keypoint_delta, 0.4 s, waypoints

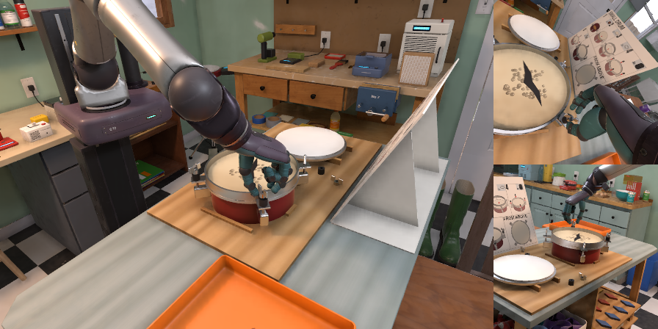R 17 347 512, 0 100 0, 91 0 42, 24, tips 15 27 124, 24 66 126, 6 66 125, -9 40 66, -21 39 59. Base. Camera 469, -2 50 87, 100 5 0

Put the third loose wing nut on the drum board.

R500500500513500506487500494t500506500i500489499m500492500r500500499l500500500 B500501500
